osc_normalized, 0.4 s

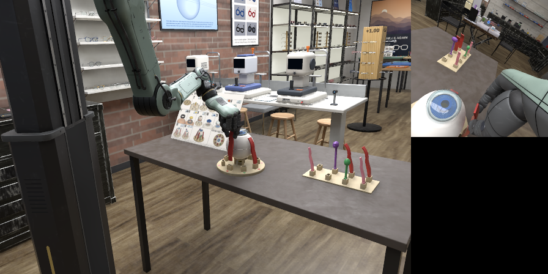R 360 416 968, 10 10 -99, 77 -64 2, 7, tips 20 36 148, 21 72 150, 8 54 75, -14 51 67. Base. Camera 352 -760 1314, -8 95 -29, 100 7 -4

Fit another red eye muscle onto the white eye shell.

[-0.024, 0.022, -0.067, 0.001, -0.002, 0.011, 1.00, 0.000, 0.000, 0.000, 0.000, 0.000, 0.000, 0.000, 0.000, 0.000, 0.000, 0.000, 0.000, 0.000, 0.000, 0.000]
